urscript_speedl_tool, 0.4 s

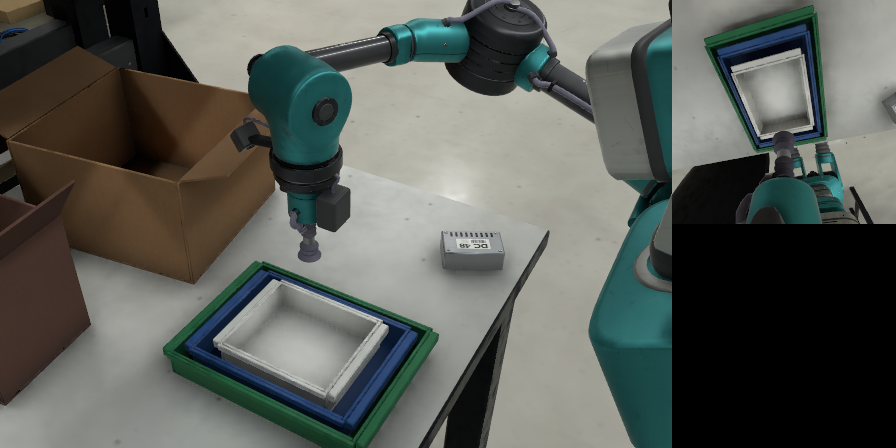R -29 488 595, 0 100 0, 51 0 86, 40. Camera 642, 0 60 80, 100 0 0

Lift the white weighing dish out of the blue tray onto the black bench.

speedl(in_tool([0.014, -0.027, 0.160, 0.00, 0.00, 0.00]), a=5)
rq_move(0)
